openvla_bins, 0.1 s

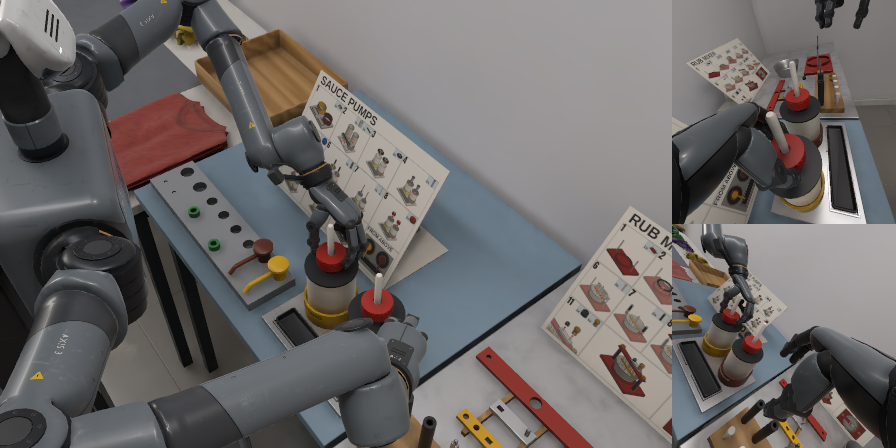R 75 200 935, 3 45 89, 41 -82 40, 73, tips 16 2 123, 28 91 125, 6 91 124, -13 40 66. L -7 55 1209, -15 88 45, -92 -29 27, 48, tips 16 -14 124, 26 -78 124, 6 -78 124, -14 -42 57. Base. Camera 1967, 0 -68 -74

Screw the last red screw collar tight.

128 128 128 128 128 128 192 128 128 128 128 128 128 128 128 128 128 128 128 128 128 128 129 134 135 89 128 128 128 128 128 128 128 128 128 128 128 128 128 128 128
